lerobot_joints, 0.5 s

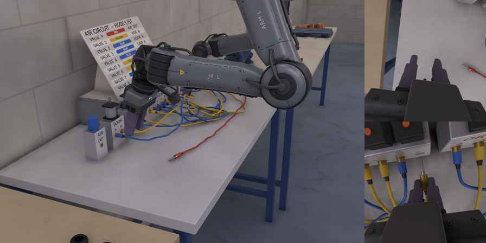R joints -1 14 22 77 -37 -56 16, 453 -440 60, 34 0 -94, 0 -100 0, 12. L joints -32 7 6 130 -39 -76 40, 307 246 193, 34 0 -94, 0 -100 0, 30. Torso joints 693. Base. Camera -253 1106 625, 40 -83 -38, -91 -42 -3
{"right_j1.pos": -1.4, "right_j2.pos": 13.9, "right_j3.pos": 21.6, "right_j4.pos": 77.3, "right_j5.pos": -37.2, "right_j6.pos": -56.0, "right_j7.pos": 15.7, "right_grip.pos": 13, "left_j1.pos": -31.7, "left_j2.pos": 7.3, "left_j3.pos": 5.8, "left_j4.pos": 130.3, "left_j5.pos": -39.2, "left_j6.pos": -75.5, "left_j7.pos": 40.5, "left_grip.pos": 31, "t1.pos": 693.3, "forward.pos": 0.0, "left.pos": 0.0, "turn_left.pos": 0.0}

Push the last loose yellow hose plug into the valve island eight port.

{"right_j1.pos": 1.9, "right_j2.pos": 14.6, "right_j3.pos": 20.0, "right_j4.pos": 73.7, "right_j5.pos": -35.7, "right_j6.pos": -55.4, "right_j7.pos": 15.0, "right_grip.pos": 0, "left_j1.pos": -31.6, "left_j2.pos": 7.1, "left_j3.pos": 5.9, "left_j4.pos": 130.2, "left_j5.pos": -39.3, "left_j6.pos": -75.6, "left_j7.pos": 40.4, "left_grip.pos": 31, "t1.pos": 693.3, "forward.pos": -0.1, "left.pos": 0.0, "turn_left.pos": 0.0}
